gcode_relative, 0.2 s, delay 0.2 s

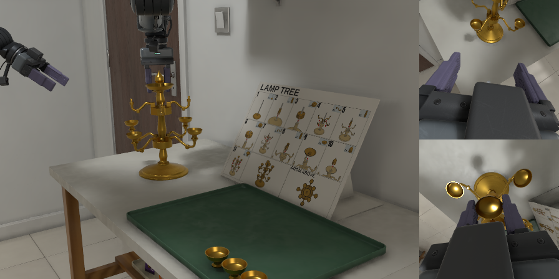R 466 -15 245, 0 0 -100, 56 -83 0, 44. L 310 238 275, 24 -77 -59, -95 -30 0, 94. Base. Camera -828 -702 450, 90 36 -25, 37 -93 -2

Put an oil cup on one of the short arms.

T1 G91 G1 X0.0 Y0.0 Z0.0 A0.0 B0.0 C0.0 S56.2
